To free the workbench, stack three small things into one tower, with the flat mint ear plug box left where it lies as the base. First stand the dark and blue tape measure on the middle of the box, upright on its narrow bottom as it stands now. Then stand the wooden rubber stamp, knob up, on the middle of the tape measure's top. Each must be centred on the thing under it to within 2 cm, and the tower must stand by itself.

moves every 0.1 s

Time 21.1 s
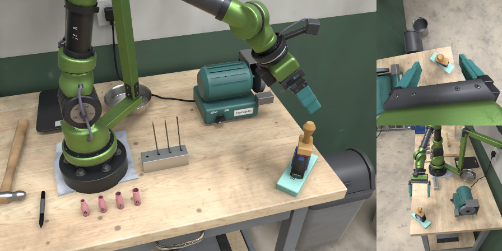C539 R559617420560580507523491403094e451547426

hold
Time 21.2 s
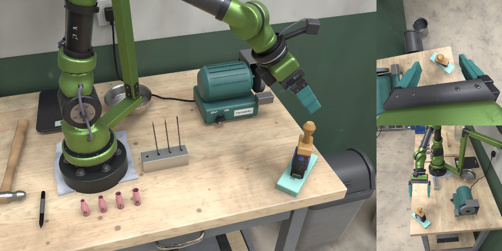C539 R559617420560580507523491403094e451547426

done
